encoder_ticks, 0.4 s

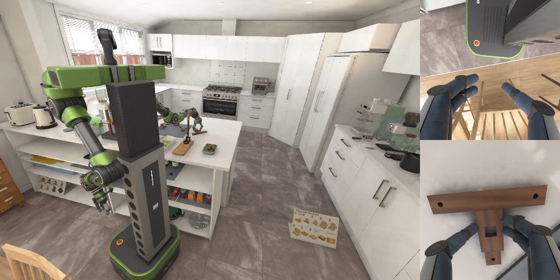R joints 86 41 50 -24 -58 -141, 91 -901 918, 0 0 -100, 47 88 0, 38, tips 0 -28 144, 12 27 146, -12 27 146. L joints -4 -51 116 3 -105 4, 36 218 761, 0 0 -100, -100 0 0, 40, tips 0 29 145, 12 -28 146, -12 -28 146. Torso joints 687. Base. Camera -915 584 1675, 44 -78 -44, -86 -51 4
3025,2517,2619,1777,1383,443,38,0,-28,144,12,27,146,-12,27,146,2001,1469,3365,2079,855,2094,40,0,29,145,12,-28,146,-12,-28,146,687,0,0,2048

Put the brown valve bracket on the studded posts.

3026,2513,2687,1792,1325,413,23,0,1,133,12,3,138,-12,3,138,2001,1469,3365,2079,855,2095,40,0,29,145,12,-27,147,-12,-27,147,687,0,0,2048
